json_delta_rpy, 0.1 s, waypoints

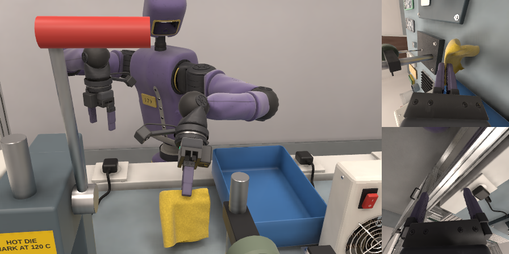R 355 47 110, 0 0 -100, 0 100 0, 68. L 456 422 107, 63 41 -66, -44 -51 -74, 4. Camera 870 755 468, -72 -57 -40, -62 78 2

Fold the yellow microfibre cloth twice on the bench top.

{"right": {"position": {"x": -0.4, "y": 0.2, "z": 0.0}, "rotation": {"roll": 0.1, "pitch": 0.0, "yaw": 0.0}}, "left": {"position": {"x": 15.3, "y": 14.7, "z": -8.2}, "rotation": {"roll": 6.8, "pitch": -5.7, "yaw": 0.6}, "grip": 0.09}}
